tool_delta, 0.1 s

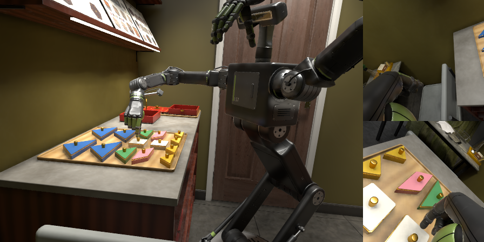R -176 272 962, 0 100 0, 4 0 -100, 16, tips 15 25 124, 15 68 125, 6 43 75, -10 40 66, -21 39 59. L 134 -80 632, 0 100 0, 93 0 38, 96, tips 15 12 123, 21 -106 124, 4 -106 125, -13 -107 122, -28 -104 102. Base. Camera 1196, 1 22 98, 100 -4 0

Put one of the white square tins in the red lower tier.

R499500506500500500500t500500500i500500500m500500500r500500500l501500500 L500500500500500500500 B500500500
